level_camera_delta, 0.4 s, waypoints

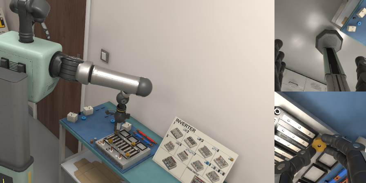R 42 1150 1530, 0 100 -1, 8 1 100, 12, tips 0 -16 145, 23 10 146, 0 13 146, -23 96 135. L -523 692 1795, 0 100 0, 94 0 -33, 126, tips 0 76 145, 23 -74 147, 0 -74 147, -23 -74 147. Base. Camera 1239, 7 49 87, 99 -14 0

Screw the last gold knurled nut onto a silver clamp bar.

R498499498500529499488t500524488i500483492m500480492r500489507 L499500500500500500500 B500500500
